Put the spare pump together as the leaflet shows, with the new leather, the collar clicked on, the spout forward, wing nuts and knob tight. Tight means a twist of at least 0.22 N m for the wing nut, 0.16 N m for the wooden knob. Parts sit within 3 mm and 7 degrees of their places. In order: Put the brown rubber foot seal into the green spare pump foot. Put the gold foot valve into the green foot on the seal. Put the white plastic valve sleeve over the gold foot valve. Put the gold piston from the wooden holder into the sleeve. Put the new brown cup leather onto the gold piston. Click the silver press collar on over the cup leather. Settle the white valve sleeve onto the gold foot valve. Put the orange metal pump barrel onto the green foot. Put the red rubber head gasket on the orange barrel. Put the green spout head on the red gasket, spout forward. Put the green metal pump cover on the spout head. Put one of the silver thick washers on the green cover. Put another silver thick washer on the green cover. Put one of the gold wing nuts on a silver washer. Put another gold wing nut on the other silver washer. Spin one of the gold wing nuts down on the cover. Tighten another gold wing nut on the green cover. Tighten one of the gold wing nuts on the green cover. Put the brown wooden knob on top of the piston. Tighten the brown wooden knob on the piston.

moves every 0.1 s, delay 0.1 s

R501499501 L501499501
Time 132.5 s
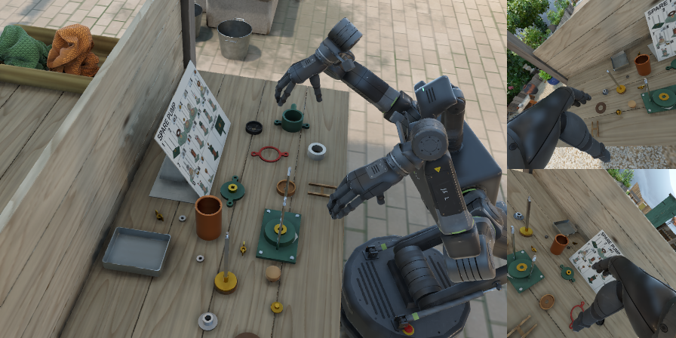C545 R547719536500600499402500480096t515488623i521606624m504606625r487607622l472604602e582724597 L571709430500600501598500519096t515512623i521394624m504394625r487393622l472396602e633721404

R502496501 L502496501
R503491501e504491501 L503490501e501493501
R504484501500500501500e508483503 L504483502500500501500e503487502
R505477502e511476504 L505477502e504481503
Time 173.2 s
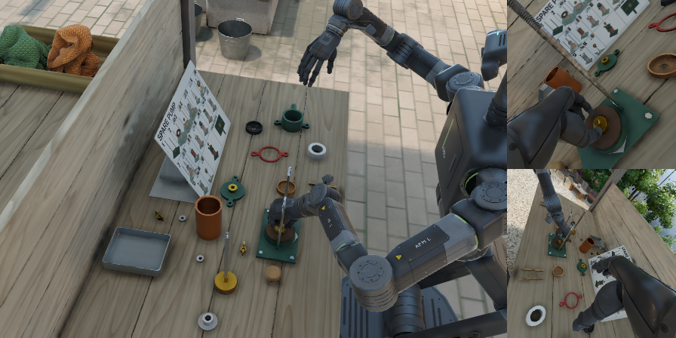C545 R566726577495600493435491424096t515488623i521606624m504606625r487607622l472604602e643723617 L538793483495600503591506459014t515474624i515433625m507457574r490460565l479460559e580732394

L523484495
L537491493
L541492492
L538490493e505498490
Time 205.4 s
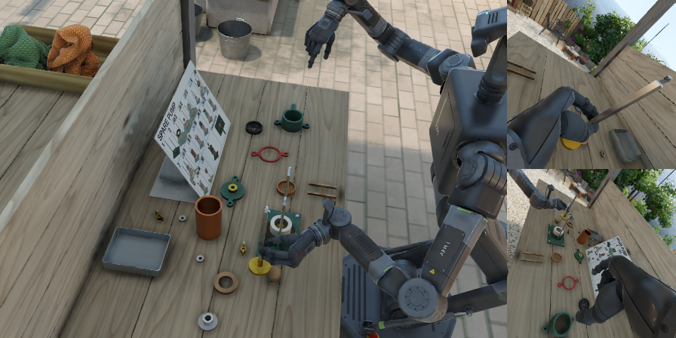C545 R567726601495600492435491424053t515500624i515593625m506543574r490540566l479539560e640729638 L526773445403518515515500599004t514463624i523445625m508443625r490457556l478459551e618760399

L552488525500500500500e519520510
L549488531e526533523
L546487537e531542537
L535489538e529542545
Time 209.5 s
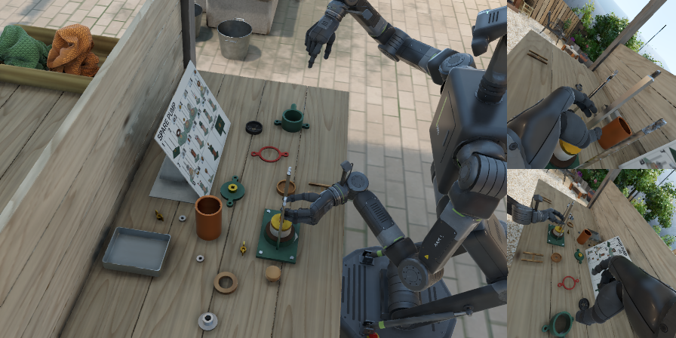C545 R567726601495600492435491424053t515500624i515593625m506543574r490540566l479539560e640729638 L540774483403516515516500599028t515474624i523432626m507432625r490459562l479461556e633786439

L503500498r500500502
L509501497r500500502
L515500497l501500501
L519499496r500501501e510501493
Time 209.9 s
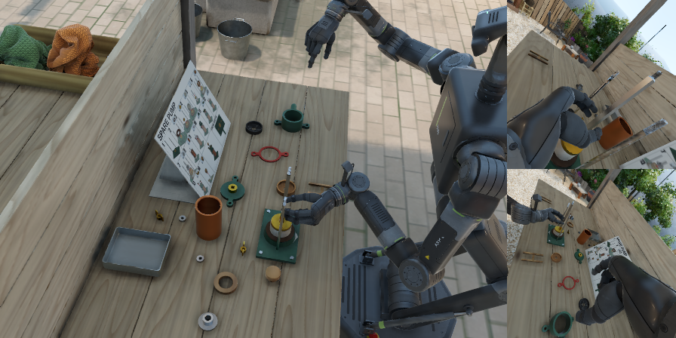C545 R567726601495600492435491424053t515500624i515593625m506543574r490540566l479539560e640729638 L541774482403516515516500599028t515475624i524431626m506432625r490459565l478461558e634786438

L522495495e510501492
L523490494e511500492
L518489496e509500495
L509494497
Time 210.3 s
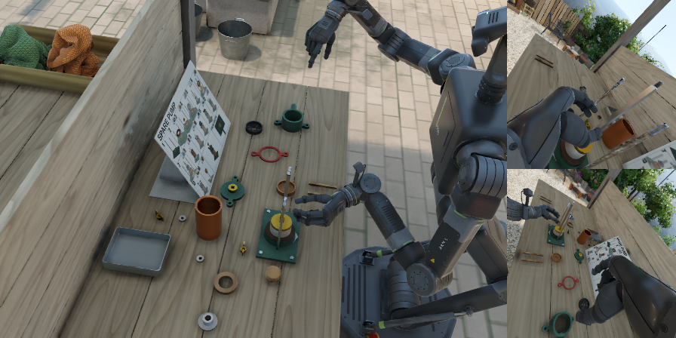C545 R567726601495600492435491424053t515500624i515593625m506543574r490540566l479539560e640729638 L550772481403516515516501599028t515475624i524431626m506432625r490460566l479461559e639787435

hold
hold
hold
L500499499
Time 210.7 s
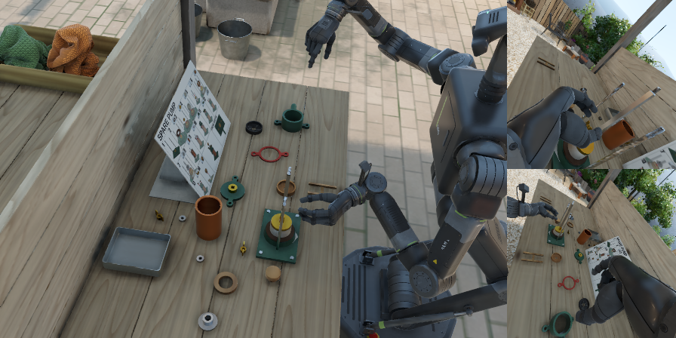C545 R567726601495600492435491424053t515500624i515593625m506543574r490540566l479539560e640729638 L552771480403516515516500599028t515475624i524431626m506432625r490460566l479461559e640787434

hold
L501500497500503498500
L502502494499507496500
L503503490498512494500
L503504488498515493500
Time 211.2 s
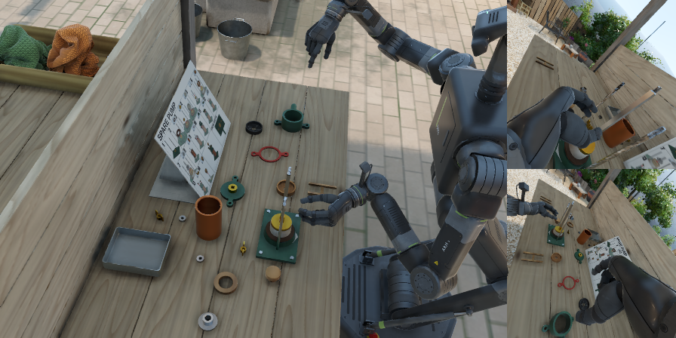C545 R567726601495600492435491424053t515500624i515593625m506543574r490540566l479539560e640729638 L553772479404520521522501598028t515475624i524432626m506432625r490460566l479461559e641785427

L503503487497517494500
L504503487497518494500
L505502488496519494500
L505501488496519495500
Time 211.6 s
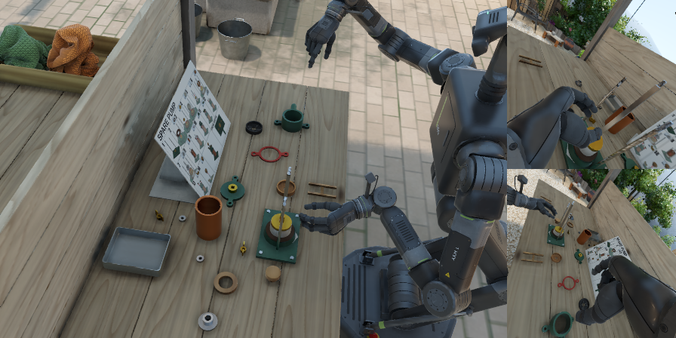C545 R567726601495600492435491424053t515500624i515593625m506543574r490540566l479539560e640729638 L554773476413528540542502591028t515475624i524431626m506432625r490460566l479461559e643779414

L505501488496520496500
L504500488496519496500
L504499488495519496500
L503498489495519497500
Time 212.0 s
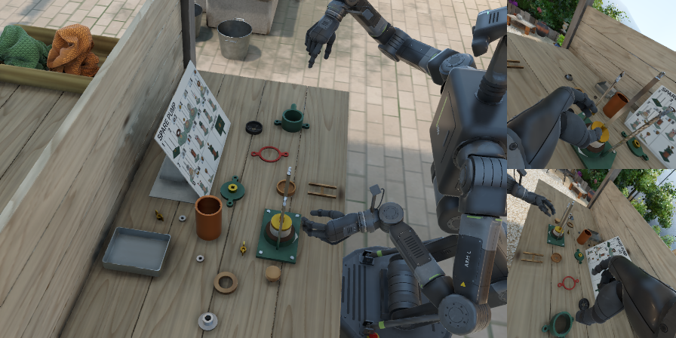C545 R567726601495600492435491424053t515500624i515593625m506543574r490540566l479539560e640729638 L557774472428536560565503576028t515475624i524431626m506432625r490460566l479461559e643763393

L503498490495520498500
L503497491495519498500
L503496492495519498500
L503495493495519498500
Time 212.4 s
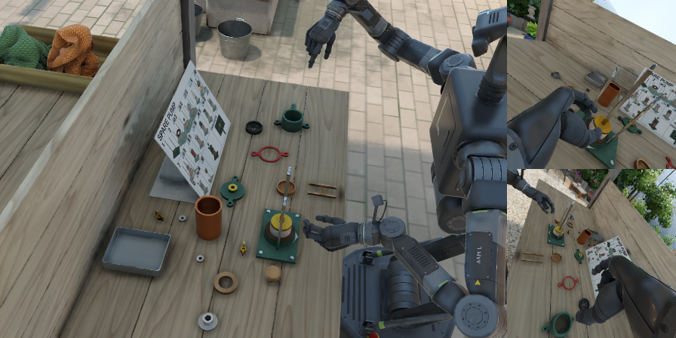C545 R567726601495600492435491424053t515500624i515593625m506543574r490540566l479539560e640729638 L560774469448543574583505556028t515475624i524431626m506432625r490460566l479461559e641741380

L503495493495520499500
L503494492494519499500
L503493493494519500500
L502492495494519500500
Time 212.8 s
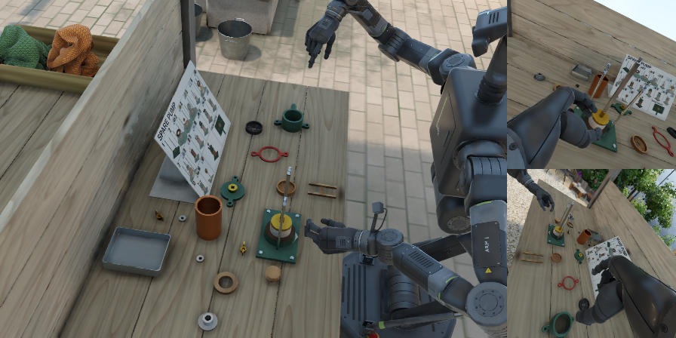C545 R567726601495600493435491424053t515500624i515593625m506543574r490540566l479539560e640729638 L562772466473551582596507528028t515475624i524431626m506432625r490460566l479461559e637717373

L502491496494519500500
L501490497494518501500
L501492497495513501500
L501495498497508500500
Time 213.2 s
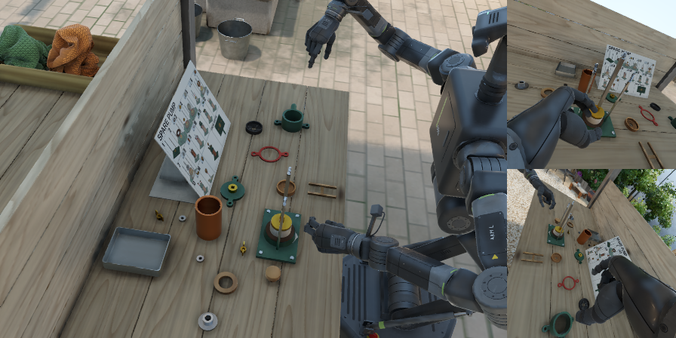C545 R567726601495600493435491424053t515500624i515593625m506543574r490540566l479539560e640729638 L564769464494558581600509502028t515475624i524432626m506432625r490460566l479461559e635707373

L501496499498505500500
L501495500498505501500
L501496500498505501500
Re500500501 L500497498498504500500e504504499
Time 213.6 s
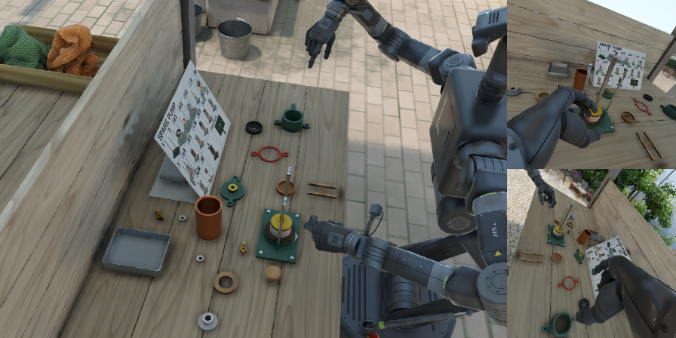C545 R567726601495600493435491424053t515500624i515593625m506543574r490540566l479539560e640729638 L565768464500561579599509493028t515475624i524432626m506432625r490460566l479461559e636706373

L500498498498504500500e504504499
Re500500499 L500495499498506501500e505506499
Re499501500 L501490500496510502500e504504499
L500484499494515503500
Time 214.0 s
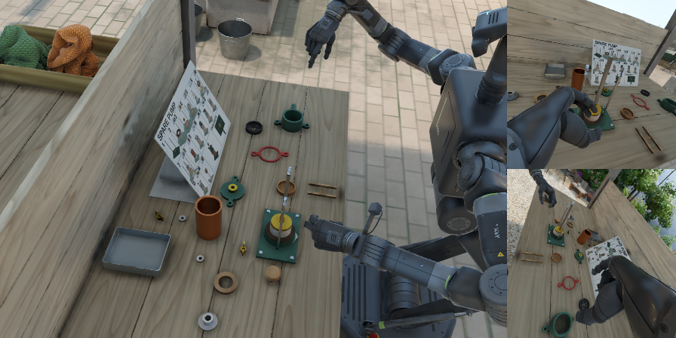C545 R567726601495600493435491424053t515500624i515593625m506543574r490540566l479539560e640729638 L565767463504563577599509488028t515475624i524432626m506432625r490460566l479461559e637707373

L499480498491517503500
L499480499489517504500
L497477498489516505500
L496475498488515506500
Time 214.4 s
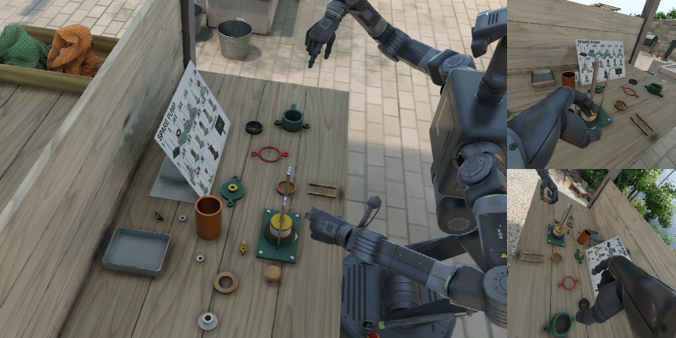C545 R567726601495600493435491424053t515500624i515593625m506543574r490540566l479539560e640729638 L566761462517572567593510466028t515475624i524432626m506432625r490460566l479461559e637708373

L495473498488514506500
L494471498487513507500
L491470497487512508500
L488470496487512509500e479507506
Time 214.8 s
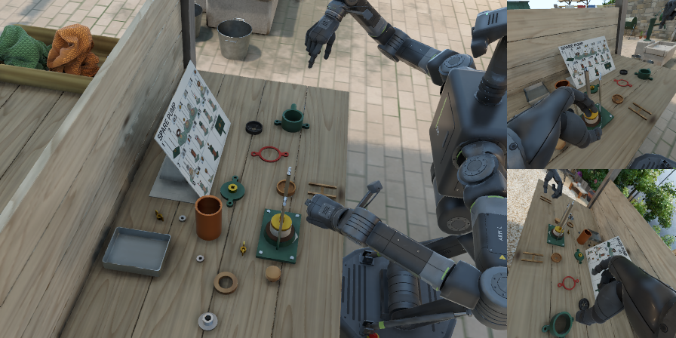C545 R567726601495600493435491424053t515500624i515593625m506543574r490540566l479539560e640729638 L564751460522584550583510446028t515475624i524431626m506432625r490460566l479461559e633710374

L486470495487512510500e478507507
L484469494487512511500
L483473493489512510500
L480474492490513511500
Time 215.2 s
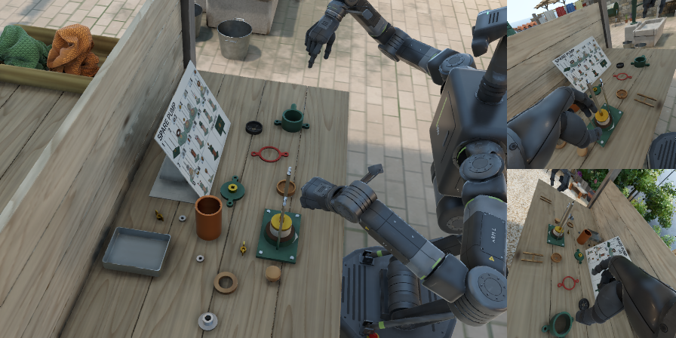C545 R567726601495600493435491424053t515500624i515593625m506543574r490540566l479539560e640729638 L558739457517594530572509431028t515475624i524431626m506432625r490460566l479461559e624713376

L480477490491514511500
L480479489491515511500
L483483489493514510500
L486487490495514509500
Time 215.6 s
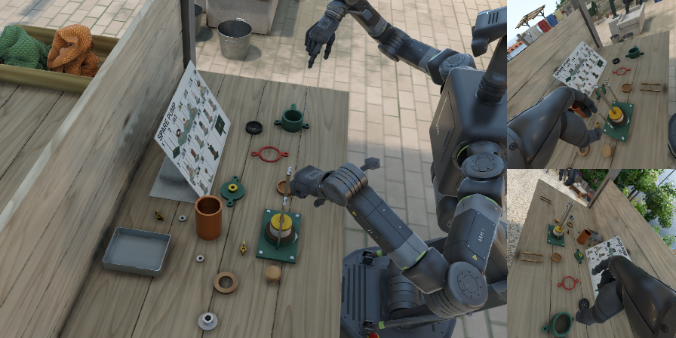C545 R567726601495600493435491424053t515500624i515593625m506543574r490540566l479539560e640729638 L550730452506599514556508417028t515475624i524432626m506432625r490460566l479461559e614716381

L489491491497511507500
L492494494498508504500
L496496497499504502500
hold
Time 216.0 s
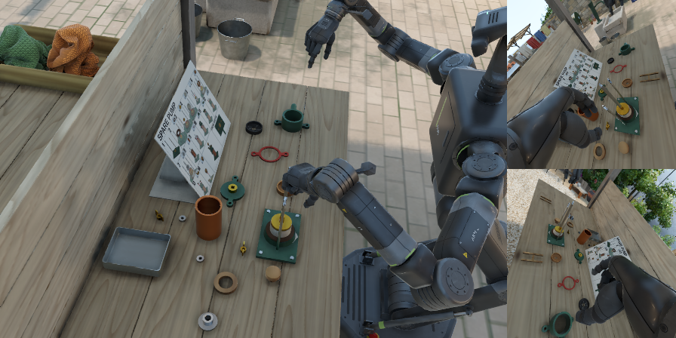C545 R567726601495600493435491424053t515500624i515593625m506543574r490540566l479539560e640729638 L544726448498600509540509409028t515475624i524432626m506432625r490460566l479461559e609716384

hold
hold
B502502500
B509508500
L500500499 B518518500
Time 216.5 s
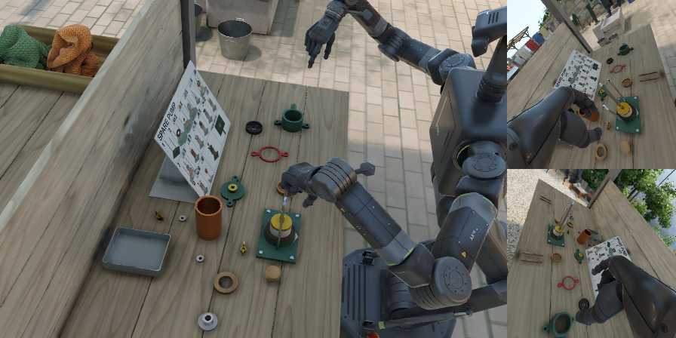C545 R567726601495600492435491424053t515500624i515593625m506543574r490540566l479539560e638729637 L544726448498600508540509409028t515475624i524431626m506432625r490460566l479461559e607716383

L497502497500500500500 B527527500
B535535500
B541540501
L498500499 B545544501
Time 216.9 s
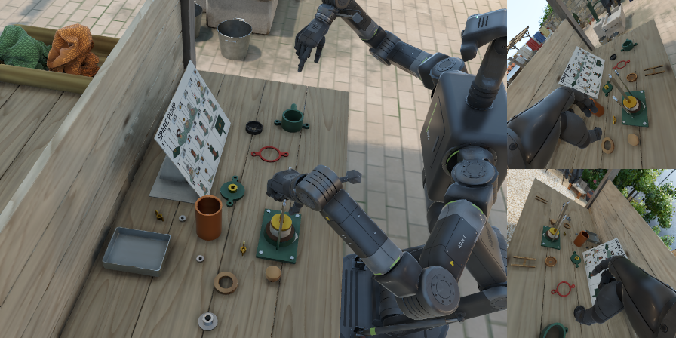C545 R553726590495600492435491424053t515500624i515593625m506543574r490540566l479539560e622729625 L530726438497600508540509409028t515475624i524431626m506432625r490460566l479461559e592716372

B546545500
B545545500
B543542501
B538537501
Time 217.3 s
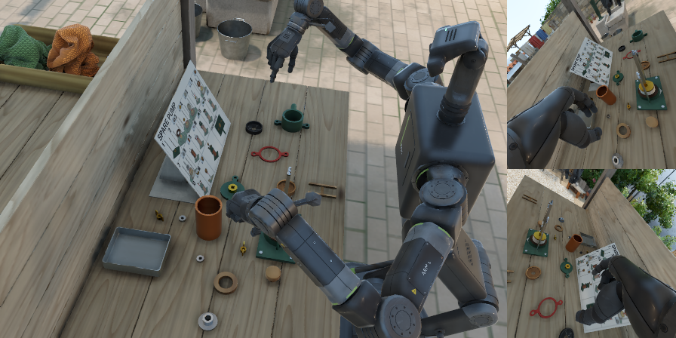C545 R533726576495600492435491424053t515500624i515593625m506543574r490540566l479539560e606729613 L510726424498600508540508409028t515475624i524431626m506432625r490460566l479461559e575716360

B531530500
B523523500
B513513500
hold
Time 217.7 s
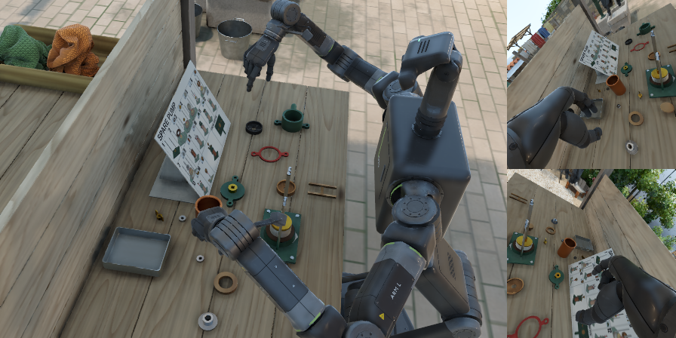C545 R517726564495600493435491424053t515500624i515593625m506543574r490540566l479539560e591729602 L494727412498600508540509409028t515475624i524431626m506432625r490460566l479461559e560716348

hold
hold
hold
hold
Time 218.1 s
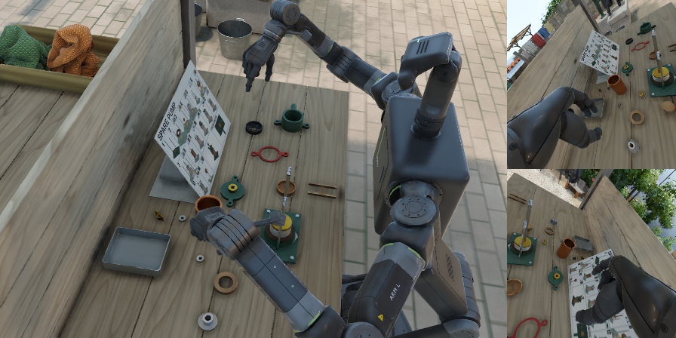C545 R517726564494600492435491424053t515500624i515593625m506543574r490540566l479539560e589729601 L494726412497600508540509409028t515475624i524431626m506432625r490460566l479461559e559716347

hold
hold
hold
hold
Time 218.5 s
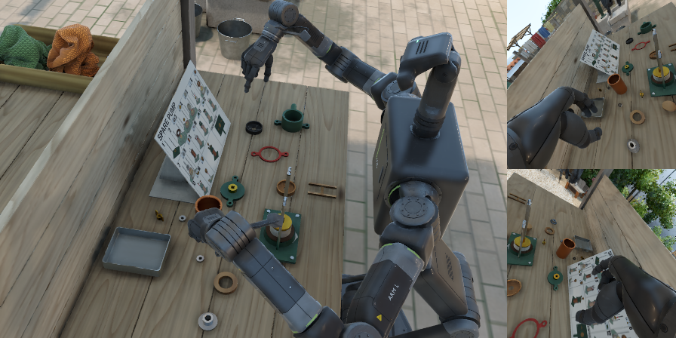C545 R516726564495600493435491424053t515500624i515593625m506543574r490540566l479539560e589729601 L493726411498600508540509409028t515475624i524431626m506432625r490460566l479461559e559716347

R503505497498498497500
R505512493496497494500
R509523487494495490500
R513531482493494488500
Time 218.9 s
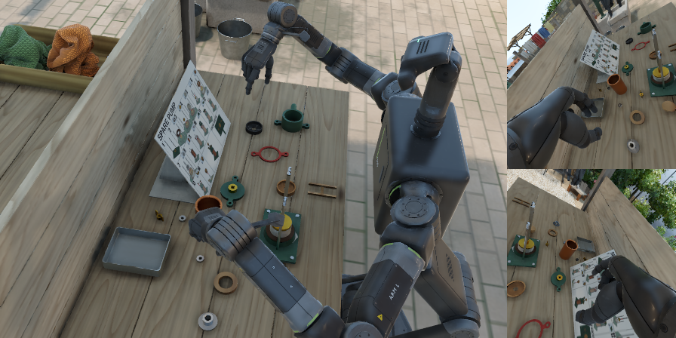C545 R517729562499599490437491423053t515500624i515593625m506543574r490540566l479539560e589730600 L494726411497600508540509409028t515475624i524431626m506432625r490460566l479461559e559716347

R517539479492494487500
R519541478492494488500
R521542478493494488500
R521543477493494488500
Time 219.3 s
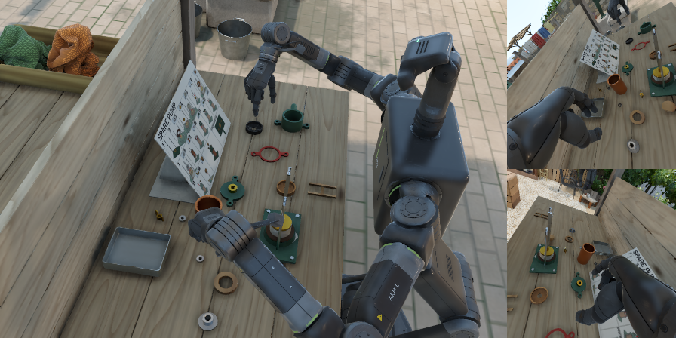C545 R525745553519596479443494418053t515500624i515593625m506543574r490540566l479539560e593739599 L494726411498600508540509409028t515475624i524431626m506432625r490460566l479461559e559716347

R521543477494494487500
R520544476494494487500
R520544476494494488500
R519545477494494488500
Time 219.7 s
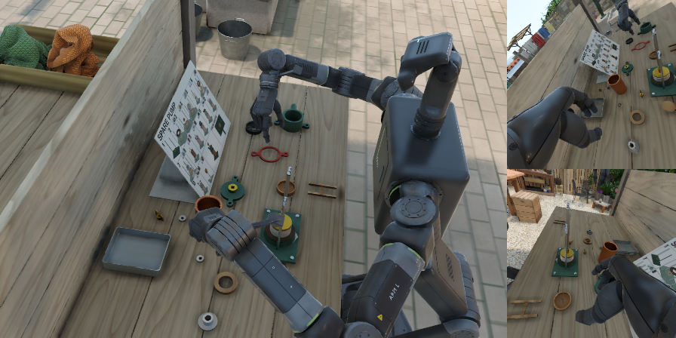C545 R533761544536590475448496414053t515500624i515593625m506543574r490540566l479539560e596745597 L494726411498600508540509409028t515475624i524431626m506432625r490460566l479461559e559716347

R519546477495494487500
R517546478495494487500
R515544482496494488500
R512542487496495489500
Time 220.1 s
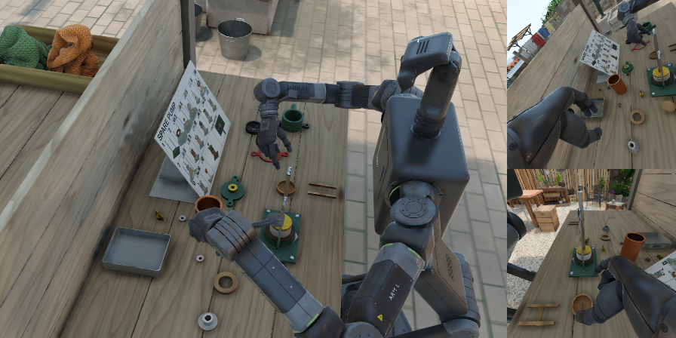C545 R542782534556578472456499410053t515500624i515593625m506543574r490540566l479539560e597757590 L494726411497600508540509409028t515475624i524431626m506432625r490460566l479461559e559716347

R506534494
R501526500499499498500
R499514503
hold
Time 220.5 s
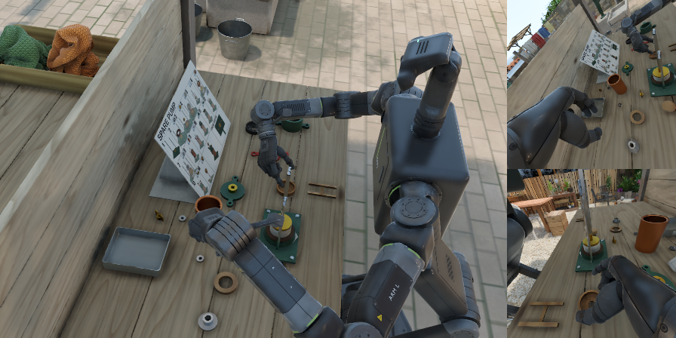C545 R545794532563572472459499409053t515500624i515593625m506543574r490540566l479539560e596760586 L494726411497600508540509409028t515475624i524431626m506432625r490460566l479461559e559716347

hold
hold
hold
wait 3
R499507502
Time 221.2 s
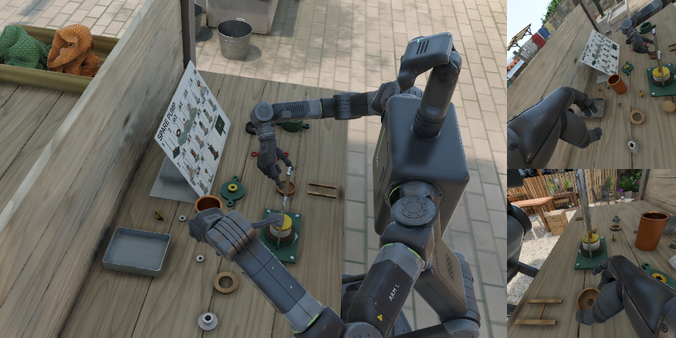C545 R545795532563573472460499409053t515500624i515593625m506543574r490540566l479539560e596761586 L494726411498600508540509409028t515475624i524431626m506432625r490460566l479461559e559716347

R499516502
R499523502
R500523501
R500520501
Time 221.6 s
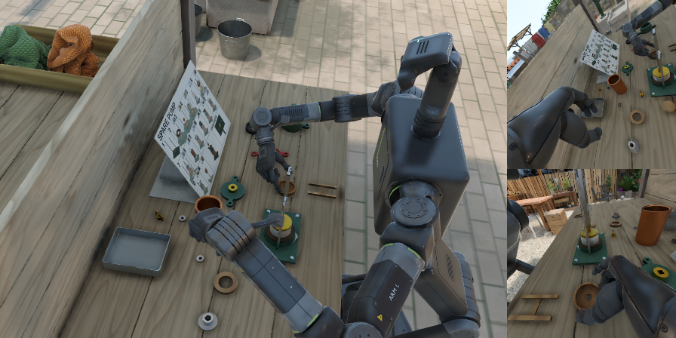C545 R544802533563573472460499409053t515500624i515593625m506543574r490540566l479539560e596762585 L494726411498600508540509409028t515475624i524431626m506432625r490460566l479461559e559716347

R501515501
R501508501
hold
R501499500500500500500
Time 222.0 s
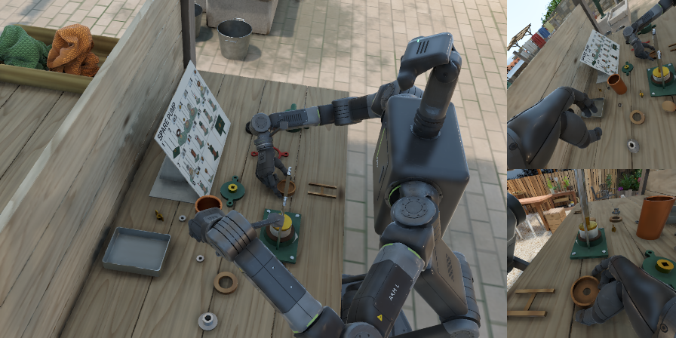C545 R544807533563572472460499409053t515500624i515593625m506543574r490540566l479539560e596764583 L494726411497600508540509409028t515475624i524432626m506432625r490460566l479461559e559716347

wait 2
Rt500505500i500495500
hold
Rt500505500i500495500
Rt500504500i500495500
Rt500504500i500495500
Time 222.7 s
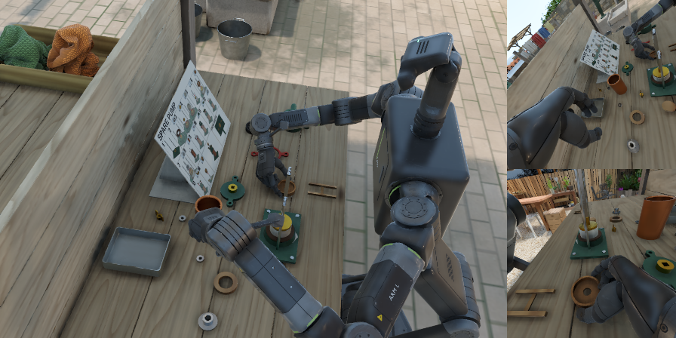C545 R544807533563572472460499409046t515505624i515588625m506543574r490540566l479539560e596764583 L494726411498600508540509409028t515475624i524431626m506432625r490460566l479461559e559716347

R500500500t500504500i500495500
Rt500504500i500495500
Rt500501500i500498500
Rt500507500i500493500m500500498r500500499l500500499
Rt501513499i501488499m500500497r500500497l501500497
Rt500515499i501486499m500500497
Rt500516499i501485498m500500497r500500497l501501497
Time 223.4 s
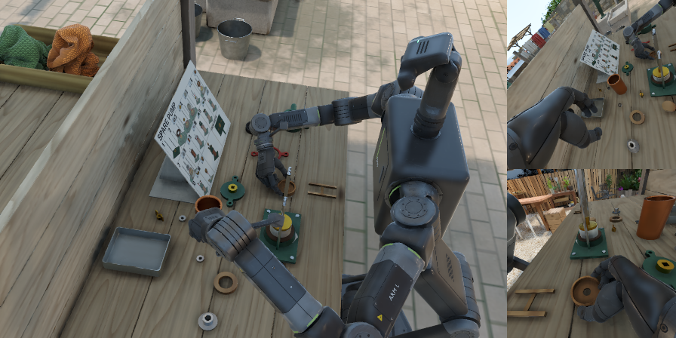C545 R544807533563572472460499409039t515509624i515582625m506543572r490540564l479539558e596764583 L494726411498600508540509409028t515475624i524431626m506432625r490460566l479461559e559716347

Ri501484498m500500497r500500497l501500497
Rt501516499m500500497r500500497l500500498
Rm500500497r500500497l500500498
hold
Rm500500497r500501497l500501498
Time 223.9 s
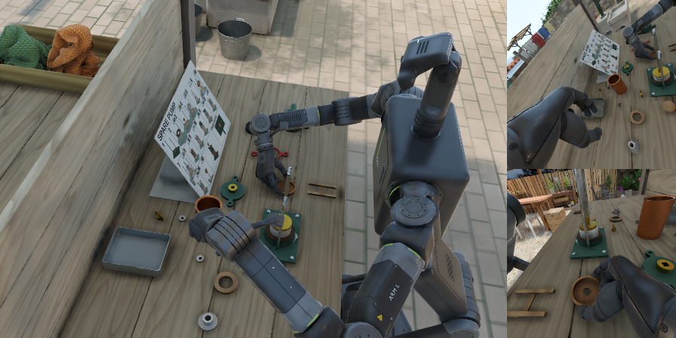C545 R544807533563572472460500409038t515509624i515582625m506543567r490540560l479539554e596764583 L494726411498600508540509409028t515475624i524431626m506432625r490460566l479461559e559716347

R501498501
R501490502m500500497l500501498
R501481502m500501498r499501499
R500470500
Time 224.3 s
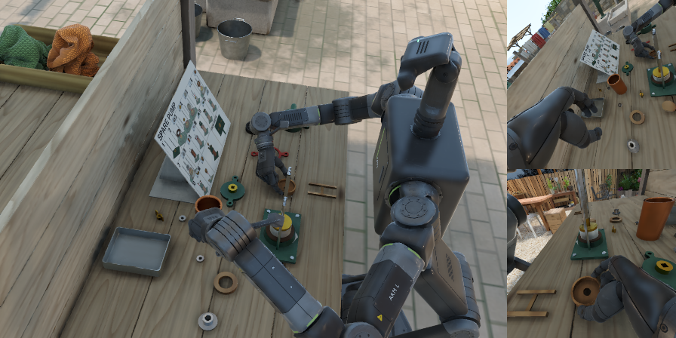C545 R544805533563572472460499409038t515509624i515582625m506543564r490541557l479540552e596764583 L494726411498600508540509409028t515475624i524431626m506432625r490460566l479461559e559716347

R500462498500499500500
R499453493500498500500m500501499r500501499l500501499
R497447489
R497444485500498500500e484486505
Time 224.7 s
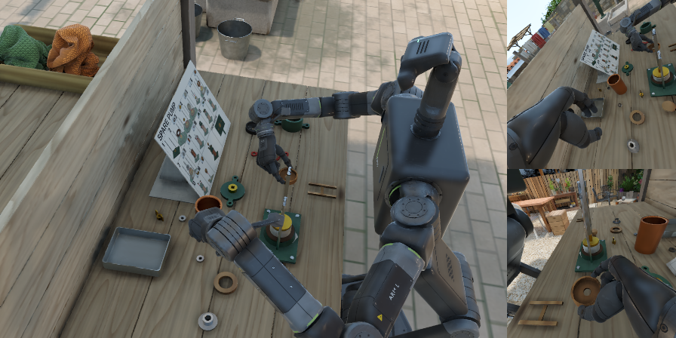C545 R544789531563573473461500408039t515509624i515582625m506545563r490542556l478541551e595760586 L494726411498600508540509409028t515475624i524431626m506432625r490460566l479461559e559716347

R497443484500498500500
R497443483500498499500
R497444483499498499500
R497445481499497500500
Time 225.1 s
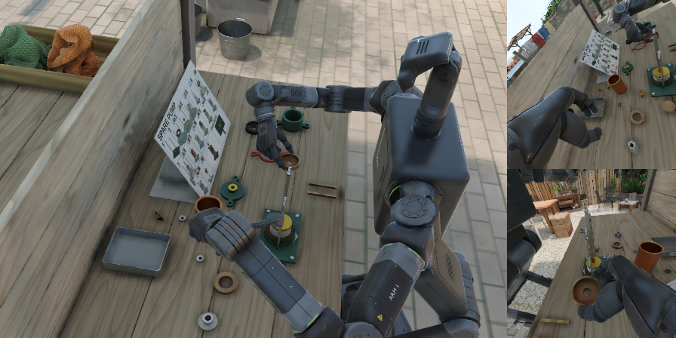C545 R542763524564573475464500407039t515509624i515582625m506545563r490542556l478542551e585753587 L494726411498600508540509409028t515475624i524431626m506432625r490460566l479461559e559716347

R497447479
R496449475500497500500
R496452471500497500500
R494454465500496500500
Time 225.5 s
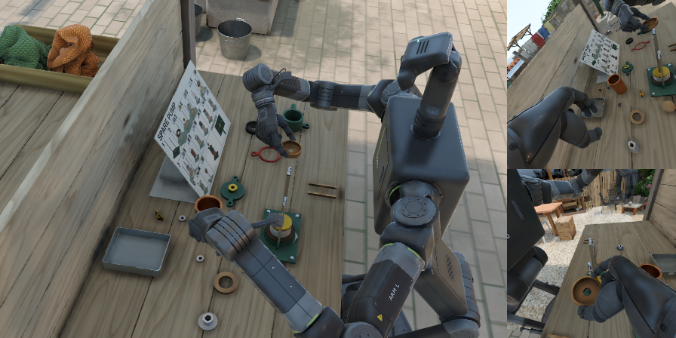C545 R541743514565573478468500405039t515509624i515581625m506545563r490542556l478542551e572748582 L493726411498600508540508409028t515475624i524431626m506432625r490460566l479461559e559716347

R493458459500495500500
R493464453499494499500
R494470448499493499500
R496477447499492500500
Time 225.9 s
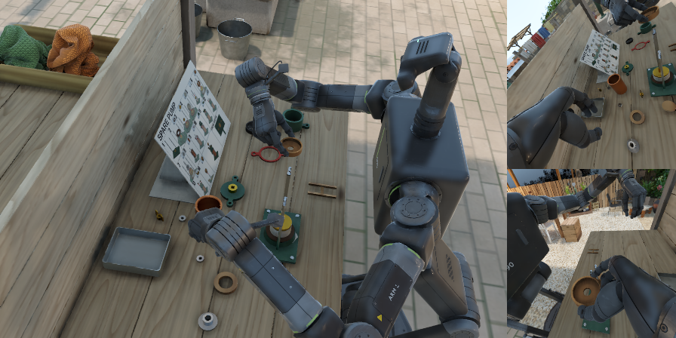C545 R538729498567572483475500403039t515509624i515581625m506545563r490542556l478542551e559742572 L493726411498600508540508409028t515475624i524432626m506432625r490460566l479461559e559716347

R498486451500492500500
R500507470500494500500
R502525491
R502523503
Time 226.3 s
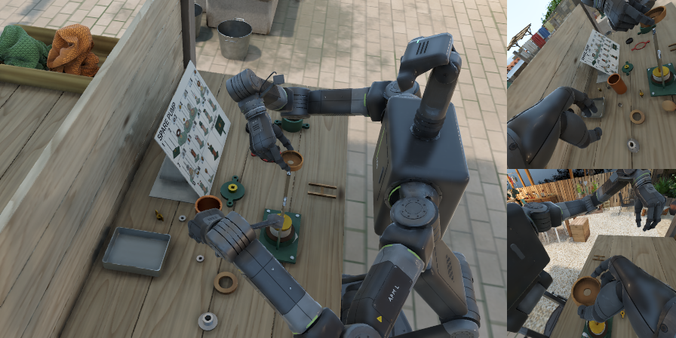C545 R537729482568572490485500401039t515509624i515581625m506545563r490542556l478542551e549740557 L493727411498600508540509409028t515475624i524431626m506432625r490460566l479461559e559716347

R502510504
hold
R501499500
hold
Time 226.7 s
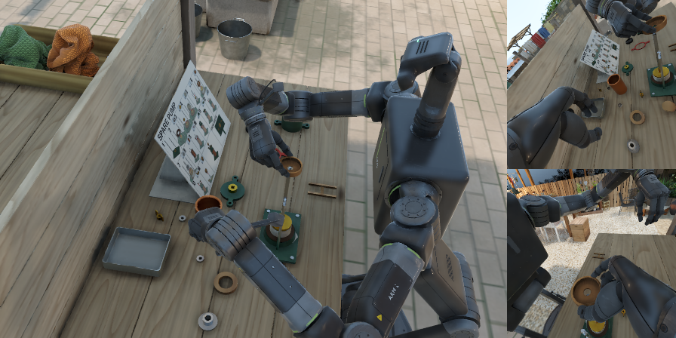C545 R537732483568572489484500401039t515509624i515581625m506545563r490542556l478542551e550742558 L493726411498600508540509409028t515475624i524431626m506432625r490460566l479461559e559716347

R501499501
R500500502501500500500
R500501502
R501502501502500500500t500516499r500501500
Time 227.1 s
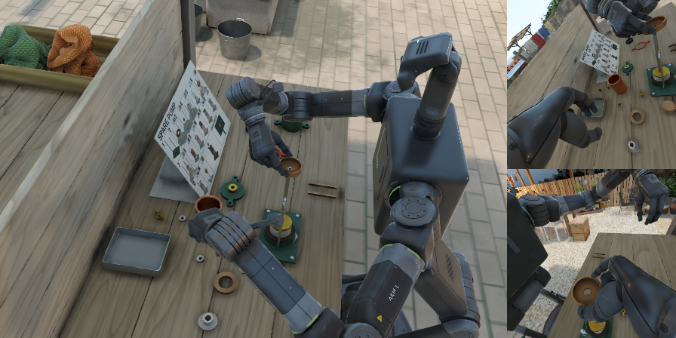C545 R537732483568572490484501401039t515509624i515581625m506545563r490542556l478542551e550742558 L493726411498600508540509409028t515475624i524431626m506432625r490460566l479461559e559716347

R501503501
R501504500502500500500
R501505501
R501505501
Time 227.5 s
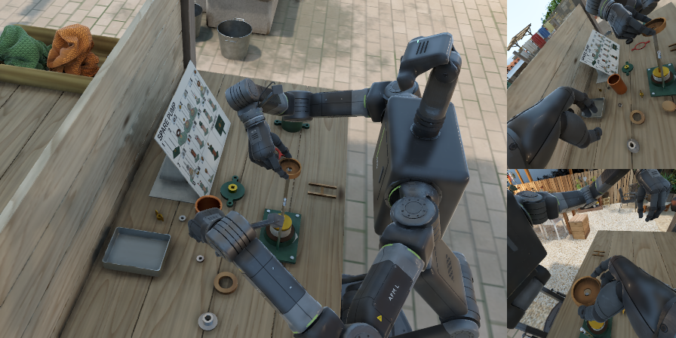C545 R537734483568572492484503401039t514509624i515582625m506545563r490543556l478542551e550742558 L493726411498600508540509409028t515475624i524431626m506432625r490460566l479461559e559716347

R501505502
R501505501
R501505501
R502506501
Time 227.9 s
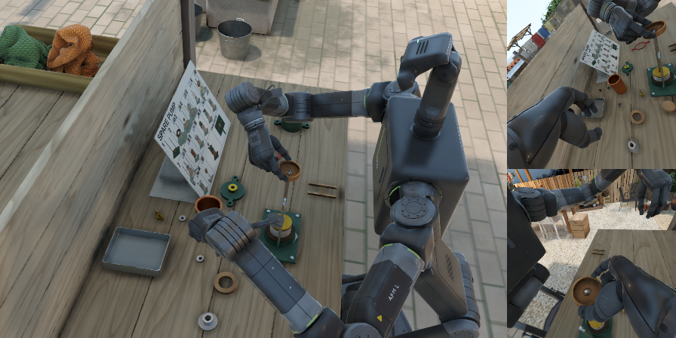C545 R537737483568572492484503401039t514509624i515582625m506545563r490543556l478542551e550743558 L493726411498600508540509409028t515475624i524431626m506432625r490460566l479461559e559716347

R502508501
R502511501
R501516501
R500522500
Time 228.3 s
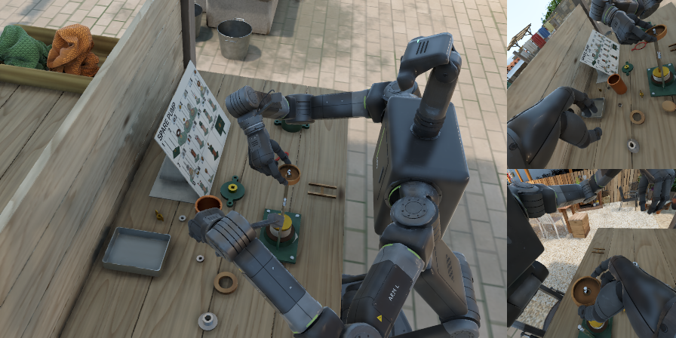C545 R537742483568573492484503401039t514509624i515581625m506545563r490543556l478542551e552746558 L493726411498600508540509409028t515475624i524431626m506432625r490460566l479461559e559716347

R499527500
R499530501
R500532501
R502532500500500500500
